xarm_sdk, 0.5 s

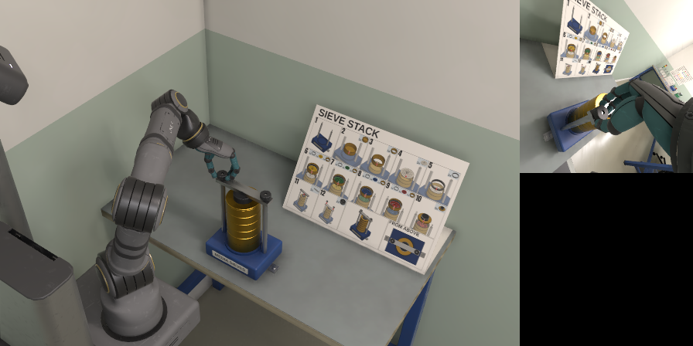R 375 -21 241, 0 -1 -100, 46 -89 1, 20, tips 9 22 104, 20 56 105, 3 54 105. Base. Camera -506 -713 1207, 63 42 -65, 56 -83 1
arm.set_servo_cartesian([374.6, -20.7, 240.6, 179.5, 0.1, 27.2])
arm.set_gripper_position(214)
arm.move_thumb(8.9, 22.4, 103.9)
arm.move_index(19.8, 56.4, 105.2)
arm.move_middle(2.9, 54.1, 104.7)
base.move(0.0, 0.0, 0.0)

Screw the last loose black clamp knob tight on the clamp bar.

arm.set_servo_cartesian([375.3, -20.0, 240.4, 179.5, 0.1, 27.2])
arm.set_gripper_position(474)
arm.move_thumb(12.6, 10.5, 103.9)
arm.move_index(18.9, 67.3, 105.1)
arm.move_middle(3.3, 68.3, 104.3)
base.move(-0.1, -0.1, 0.0)
